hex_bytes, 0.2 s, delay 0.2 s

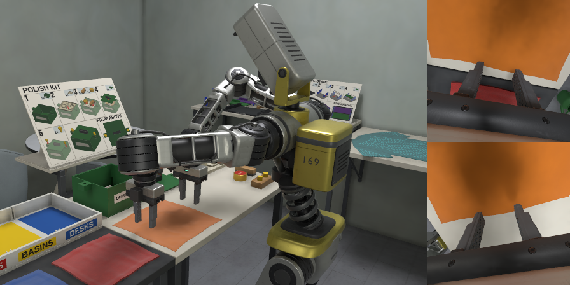R -58 562 1280, 0 100 0, -83 0 56, 48. L -180 561 1100, 1 100 0, 83 -1 -56, 47. Base. Camera 610, 1 27 96, 100 -4 0

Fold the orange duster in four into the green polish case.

7FF7FF8A98008008008F480C7FB89D81C7F27FF923800800800
